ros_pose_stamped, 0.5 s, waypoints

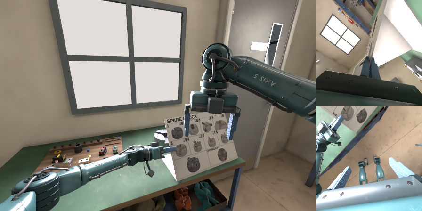R 475 -74 333, 0 0 -100, 0 -100 0, 110. L 670 30 131, 50 -86 -6, 73 47 -50, 3. Base. Head 9 16. Camera 121 16 516, 95 16 -28, 16 -99 0
right_pose: {position: {x: 0.4745, y: -0.0736, z: 0.3326}, orientation: {x: -1.000, y: 0.000, z: 0.000, w: 0.000}}
right_gripper: {position: 0.1100}
left_pose: {position: {x: 0.6696, y: 0.0305, z: 0.1311}, orientation: {x: 0.188, y: 0.704, z: -0.482, w: 0.487}}
left_gripper: {position: 0.0027}
base: {forward: 0.0000, left: 0.0000, turn_left: 0.000}
head: {pan: 0.166, tilt: 0.287}

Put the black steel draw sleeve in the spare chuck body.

right_pose: {position: {x: 0.4748, y: -0.0737, z: 0.3325}, orientation: {x: -1.000, y: 0.000, z: 0.000, w: 0.001}}
left_pose: {position: {x: 0.6701, y: -0.0057, z: 0.1301}, orientation: {x: 0.178, y: 0.705, z: -0.472, w: 0.498}}
left_gripper: {position: 0.0197}
